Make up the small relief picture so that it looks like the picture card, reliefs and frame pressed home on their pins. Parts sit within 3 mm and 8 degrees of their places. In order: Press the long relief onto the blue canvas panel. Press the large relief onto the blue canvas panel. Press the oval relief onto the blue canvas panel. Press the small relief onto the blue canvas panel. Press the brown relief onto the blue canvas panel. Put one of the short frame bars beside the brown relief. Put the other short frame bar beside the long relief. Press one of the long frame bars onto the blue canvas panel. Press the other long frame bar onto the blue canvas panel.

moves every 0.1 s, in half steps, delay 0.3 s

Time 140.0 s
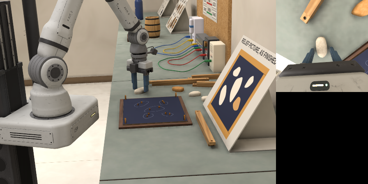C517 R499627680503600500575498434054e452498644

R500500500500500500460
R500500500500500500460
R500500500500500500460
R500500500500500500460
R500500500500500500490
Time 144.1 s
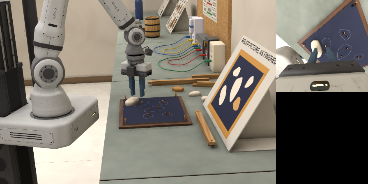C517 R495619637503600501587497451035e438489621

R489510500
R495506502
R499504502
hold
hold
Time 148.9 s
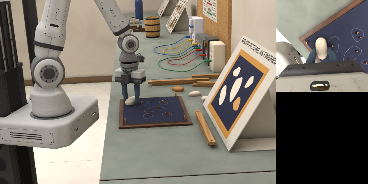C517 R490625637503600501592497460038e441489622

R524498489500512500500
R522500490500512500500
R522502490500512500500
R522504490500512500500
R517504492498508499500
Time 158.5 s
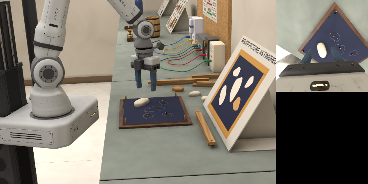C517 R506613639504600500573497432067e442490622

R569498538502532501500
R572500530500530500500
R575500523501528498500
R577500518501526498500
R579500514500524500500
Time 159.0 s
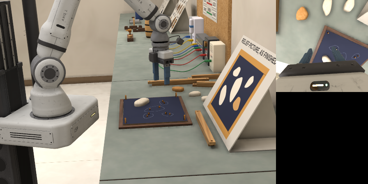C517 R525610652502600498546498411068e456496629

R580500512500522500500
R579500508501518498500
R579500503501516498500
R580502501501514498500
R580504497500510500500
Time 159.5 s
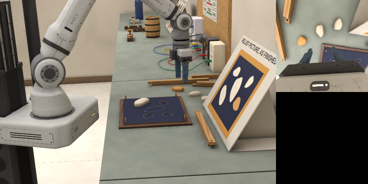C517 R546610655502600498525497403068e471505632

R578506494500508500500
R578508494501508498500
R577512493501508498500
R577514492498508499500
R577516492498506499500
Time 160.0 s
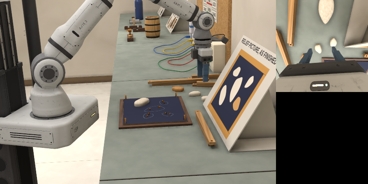C517 R567611655502600498514498401068e485517633

R577520492501504498500
R572530494501504498500
R567538496
R546534498
R527522498
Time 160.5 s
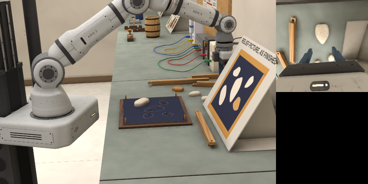C517 R588616653502600498508497400068e500537634

hold
hold
R500500500
hold
hold
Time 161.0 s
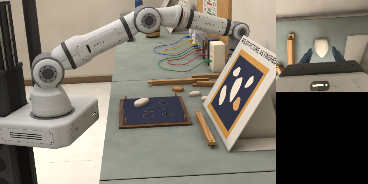C517 R597622652502600497508497400068e505547634

hold
R499502502
R499506502500502500500
R499512502
R500516500
R500518500
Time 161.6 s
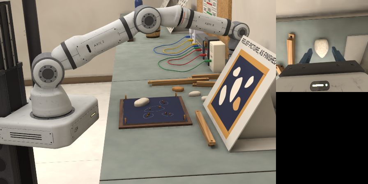C517 R597622652502600497508497400068e505547634

R500516500
R499516502
R499516502
R500512500
R500506500
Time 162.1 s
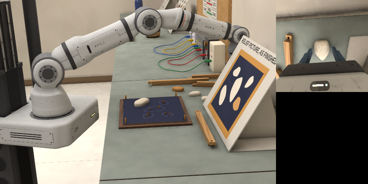C517 R597626653502600497507497400068e506549634

R500502500
hold
R500500500500500500497
hold
hold
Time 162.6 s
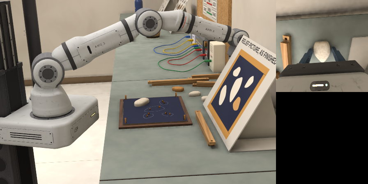C517 R597629653502600497507497400068e506550635

R500498500500500500497
hold
R500500500500500500497
hold
R500500500500500500497
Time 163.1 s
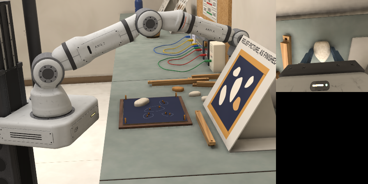C517 R597629653502600497507497400062e507550635

hold
R500500500500500500497
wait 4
R498486499
R496472498
R485458500
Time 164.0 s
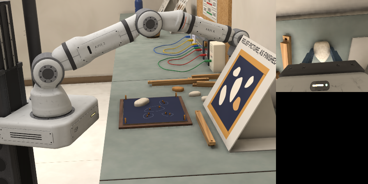C517 R597629653502600497507497400055e507550635

R471452501500498500500
R452460501500496500500
R439474500500496500500
R434484502500496500500
R433490500500494500500
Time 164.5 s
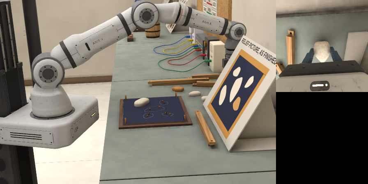C517 R591620653502600497508497400055e501539634

R433494500500492500500
R432494497499492502500
R432494497499492502500
R432494497500492500500
R432496495500492500500
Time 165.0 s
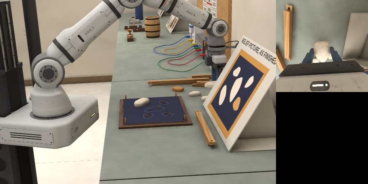C517 R575618653503600498513497401055e491524633

R432496495501490503500
R431498493501488503500
R433498489500488500500
R433498485500488500500
R437498480499488502500
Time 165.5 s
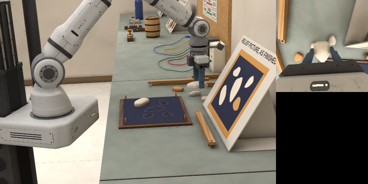C517 R555617651503600498523498403055e477509632

R440500472499488502500
R443500465500488500500
R446500458500488500500
R450500455500488500500
R453502452499490502500
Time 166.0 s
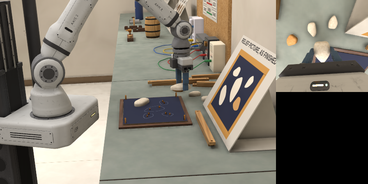C517 R540617646503600498533497406055e469502629

R454502450499490502500
R455502448500488500500
R456502449500488500500
R456502449499490502500
R456504449499490502500
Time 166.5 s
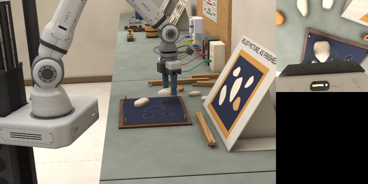C517 R525618632503600499544498410055e458496622

R459516452498488499500
R464526457498490499500
R476526468500494500500
R486516481500496500500
R494508493
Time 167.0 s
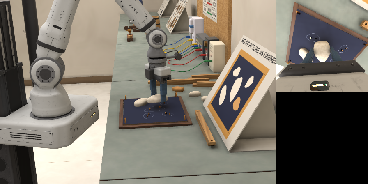C517 R514621620503600499552497415055e453493617

hold
hold
R500498500
hold
hold
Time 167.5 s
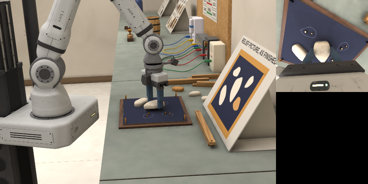C517 R513623617503600499554497416055e454493616

hold
R500500500
R500502500
hold
R499502502
R499502502
R500502500
hold
R500500500
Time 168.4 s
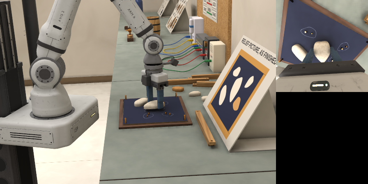C517 R513624617503600499554497416055e454494616

R500502500
hold
R501502498
hold
R500502500
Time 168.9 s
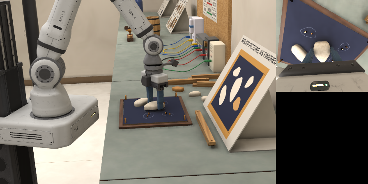C517 R513625617503600499554497416055e455494616

hold
R500502500
R500502500
hold
hold
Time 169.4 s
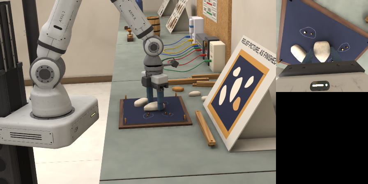C517 R513625617503600499554497416055e455494616

hold
R500500500500500500492
R500502500
R500504500
R500504500
R500504500
R500504500
R500504500
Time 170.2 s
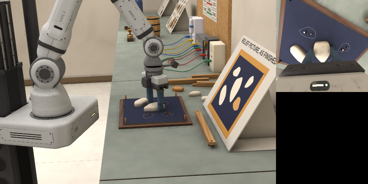C517 R513626617503600499554497416055e456494616

R500506500
R500508500
hold
R500510500
R500512500
R500514500
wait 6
R500512500
R500508500
R500504500
R500502500
R500500500
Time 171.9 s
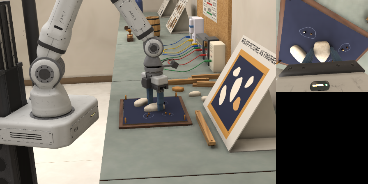C517 R513626617503600499554497416055e456495616

R500498500
hold
R500496500
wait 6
R500498500500500500515
R500498500500500500509
hold
hold
hold
hold
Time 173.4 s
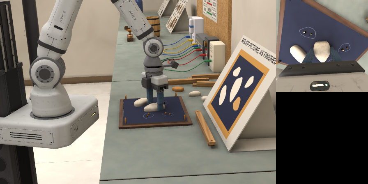C517 R513626617503600499554497416059e456494616

R500486500
R501472503500502500500
R512458512500504500500
R523454523500506500500
R536464537500508500500
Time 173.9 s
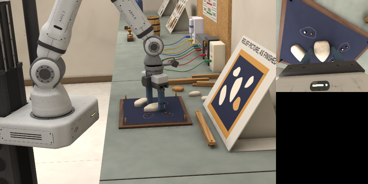C517 R513624617503600499554497416064e455494616

R546480550500510500492
R554490553500510500500
R554494553502508501500
R552494552502508501492
R552496552500508500492
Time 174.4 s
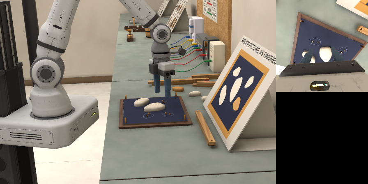C517 R522615626503600498548497412064e453493618

R552500552500508500500
R552504550500510500500
R554506551501510498500
R552508550501510498500
R550510552500510500500
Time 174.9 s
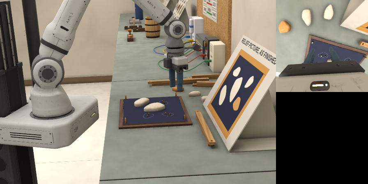C517 R536615640502600498541497409048e463498625

R552514552500510500500
R550520552501508498500
R546524546503506499500
R530524532
R516518518500502500500
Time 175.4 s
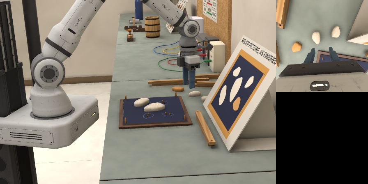C517 R550618654502600497532497405048e474507632

R506508507
hold
hold
R498500499
hold
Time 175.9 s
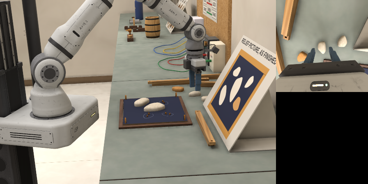C517 R556622660502600498529497404048e481513636

hold
R500502500
R499506502
R499512502
R497514501
R500516500
R500516500
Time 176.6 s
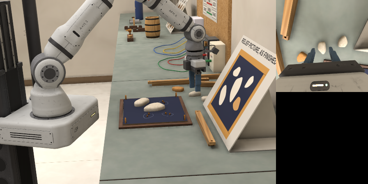C517 R555624660502600498529497404048e481514637

R500518500
R498516499
R500512500
hold
R500502500
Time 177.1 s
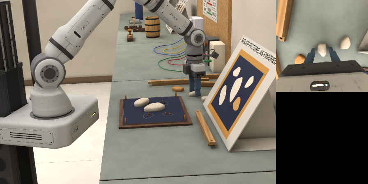C517 R555628660502600498529497404048e482515637

R500500500500500500497
hold
hold
R500500500500500500497
hold
